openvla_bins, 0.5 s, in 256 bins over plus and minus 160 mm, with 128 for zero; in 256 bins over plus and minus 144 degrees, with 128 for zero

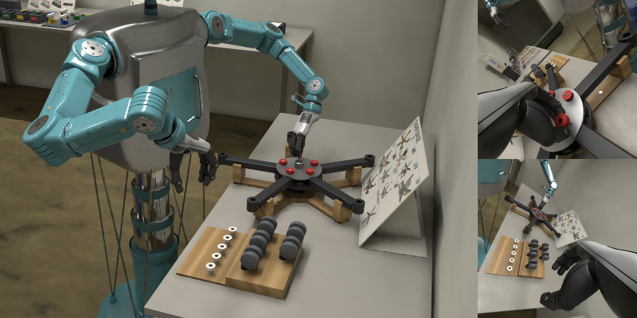R -100 50 1151, -2 89 46, 77 -27 57, 46, tips 15 16 125, 23 77 125, 6 77 126. L 205 -25 1848, -3 89 45, 41 -40 82, 19, tips 15 -29 124, 24 -65 125, 6 -62 125. Base. Camera 941, 2 -89 -46

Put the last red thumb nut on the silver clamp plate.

128 128 128 128 128 128 122 128 128 128 128 128 128 128 128 128 128 132 130 128 128 128 12 128 125 127 128 129 128 127 129 127 128 128 128
